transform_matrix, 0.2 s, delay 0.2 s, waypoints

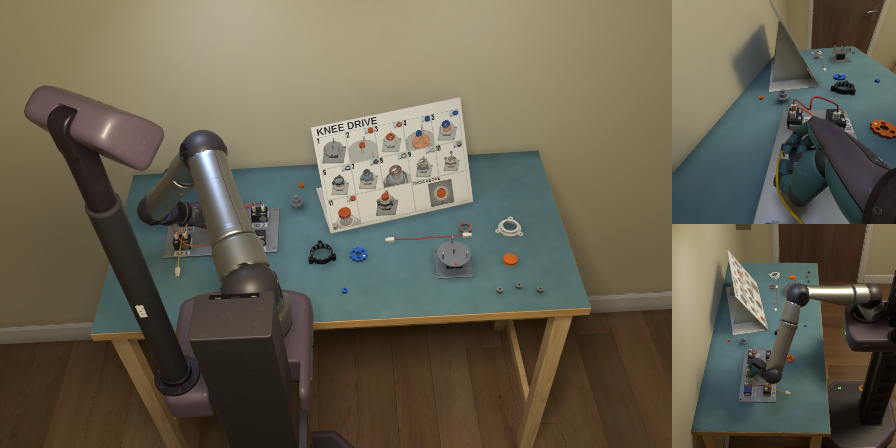R 614 183 39, 66 -9 -75, -13 -99 0, 0, tips 18 36 106, 19 54 108, 7 45 63, -10 42 56, -22 42 51. Base. Camera -791 -227 1429, 69 4 -72, -1 -100 -7
matrix: 0.742 -0.130 0.657 0.614 -0.097 -0.991 -0.087 0.183 0.663 0.001 -0.749 0.039; gripper: 0.000; thumb: 0.018 0.036 0.106; index: 0.019 0.054 0.108; middle: 0.007 0.045 0.063; ring: -0.010 0.042 0.056; little: -0.022 0.042 0.051
base: 0.000 0.000 0.000

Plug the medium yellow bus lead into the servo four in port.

matrix: 0.749 0.035 0.662 0.613 0.027 -0.999 0.022 0.185 0.662 0.002 -0.749 0.032; gripper: 0.001; thumb: 0.020 0.055 0.094; index: 0.023 0.036 0.095; ring: -0.011 0.043 0.056; little: -0.021 0.041 0.051
